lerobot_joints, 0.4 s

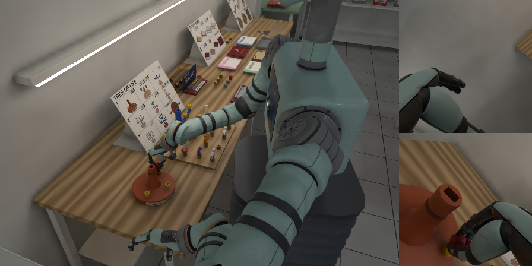R joints 14 25 -35 93 22 -78 76, 443 -187 76, -2 1 -100, 98 -18 -2, 11, tips 13 27 105, 17 50 106, 3 50 105. L joints 49 74 -106 135 -3 -88 145, 348 263 206, 42 0 -91, -91 0 -42, 81, tips 13 10 103, 18 -89 104, 3 -90 105. Torso joints 444. Base. Camera 178 705 925, 9 -80 -60, -99 -11 0
{"right_j1.pos": 14.0, "right_j2.pos": 24.5, "right_j3.pos": -34.8, "right_j4.pos": 93.3, "right_j5.pos": 22.3, "right_j6.pos": -78.4, "right_j7.pos": 75.7, "right_grip.pos": 13, "right_thumb_x.pos": 12.5, "right_thumb_y.pos": 26.7, "right_thumb_z.pos": 104.5, "right_index_x.pos": 17.2, "right_index_y.pos": 49.5, "right_index_z.pos": 105.5, "right_middle_x.pos": 3.1, "right_middle_y.pos": 50.4, "right_middle_z.pos": 104.6, "left_j1.pos": 49.4, "left_j2.pos": 74.0, "left_j3.pos": -105.6, "left_j4.pos": 134.7, "left_j5.pos": -2.7, "left_j6.pos": -88.5, "left_j7.pos": 144.9, "left_grip.pos": 100, "left_thumb_x.pos": 12.7, "left_thumb_y.pos": 10.4, "left_thumb_z.pos": 103.3, "left_index_x.pos": 17.8, "left_index_y.pos": -89.1, "left_index_z.pos": 104.2, "left_middle_x.pos": 3.4, "left_middle_y.pos": -89.6, "left_middle_z.pos": 105.2, "t1.pos": 443.9, "forward.pos": 0.0, "left.pos": 0.0, "turn_left.pos": 0.0}

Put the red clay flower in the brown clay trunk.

{"right_j1.pos": 13.9, "right_j2.pos": 24.6, "right_j3.pos": -34.8, "right_j4.pos": 93.3, "right_j5.pos": 22.3, "right_j6.pos": -78.3, "right_j7.pos": 75.7, "right_grip.pos": 32, "right_thumb_x.pos": 12.5, "right_thumb_y.pos": 20.1, "right_thumb_z.pos": 104.5, "right_index_x.pos": 17.4, "right_index_y.pos": 58.6, "right_index_z.pos": 105.4, "right_middle_x.pos": 3.1, "right_middle_y.pos": 57.1, "right_middle_z.pos": 104.6, "left_j1.pos": 49.3, "left_j2.pos": 74.0, "left_j3.pos": -105.6, "left_j4.pos": 134.7, "left_j5.pos": -2.7, "left_j6.pos": -88.5, "left_j7.pos": 144.9, "left_grip.pos": 100, "left_thumb_x.pos": 12.7, "left_thumb_y.pos": 10.3, "left_thumb_z.pos": 103.3, "left_index_x.pos": 17.8, "left_index_y.pos": -89.0, "left_index_z.pos": 104.3, "left_middle_x.pos": 3.4, "left_middle_y.pos": -89.5, "left_middle_z.pos": 105.2, "t1.pos": 443.9, "forward.pos": 0.1, "left.pos": -0.1, "turn_left.pos": 0.0}
